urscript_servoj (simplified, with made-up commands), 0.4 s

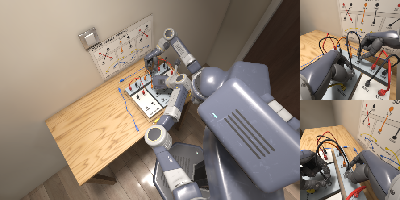R joints 91 49 -48 70 85 -101 -33, 361 -479 90, -9 55 -83, 98 17 1, 1, tips 16 35 124, 16 58 126, 7 45 63, -10 43 56, -22 42 51. L joints -61 70 -72 41 15 -75 130, 301 -429 90, 11 -55 -83, -98 -18 -2, 0, tips 15 -38 124, 16 -59 125, 7 -45 63, -10 -43 56, -22 -42 51. Torso joints 552. Base. Camera 209 147 957, 12 -44 -89, -98 -20 -3
right: servoj([1.5956, 0.8497, -0.8337, 1.2159, 1.4876, -1.7574, -0.5716])
right: rq_move(251)
right: set_thumb([0.016, 0.035, 0.124])
right: set_index([0.016, 0.058, 0.126])
right: set_middle([0.007, 0.045, 0.063])
right: set_ring([-0.010, 0.043, 0.056])
right: set_little([-0.022, 0.042, 0.051])
left: servoj([-1.0720, 1.2240, -1.2619, 0.7084, 0.2570, -1.3053, 2.2772])
left: rq_move(255)
left: set_thumb([0.015, -0.038, 0.124])
left: set_index([0.016, -0.059, 0.125])
left: set_middle([0.007, -0.045, 0.063])
left: set_ring([-0.010, -0.043, 0.056])
left: set_little([-0.022, -0.042, 0.051])
set_torso([0.552])
set_base([0.000, 0.000, 0.0000])

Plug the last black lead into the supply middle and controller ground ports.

right: servoj([1.6155, 0.8113, -0.8310, 1.2364, 1.4702, -1.7282, -0.6271])
right: rq_move(254)
right: set_thumb([0.017, 0.042, 0.122])
right: set_index([0.017, 0.050, 0.123])
right: set_little([-0.021, 0.041, 0.052])
left: servoj([-1.1118, 1.2226, -1.2752, 0.6492, 0.2439, -1.3057, 2.2661])
left: set_thumb([0.017, -0.052, 0.119])
left: set_index([0.019, -0.044, 0.120])
left: set_middle([0.007, -0.044, 0.063])
set_base([0.000, 0.000, 0.0004])
